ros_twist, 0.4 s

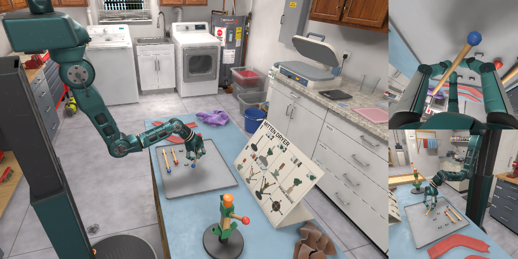R 543 -35 74, 30 22 -93, -65 76 -4, 20, tips 0 -12 153, 18 11 152, -18 11 154. Base. Camera 7 -872 834, 45 73 -52, 85 -52 1

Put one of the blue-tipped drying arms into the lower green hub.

twist: {linear: {x: 0.013, y: -0.027, z: 0.007}, angular: {x: 0.13, y: -0.10, z: -0.21}}
gripper: {position: 0.005}
thumb: {thumb_x: 0.000, thumb_y: 0.000, thumb_z: 0.000}
index: {index_x: 0.000, index_y: 0.000, index_z: 0.000}
middle: {middle_x: 0.000, middle_y: 0.000, middle_z: 0.000}
cmd_vel: {linear: {x: 0.000, y: 0.000}, angular: {z: 0.000}}
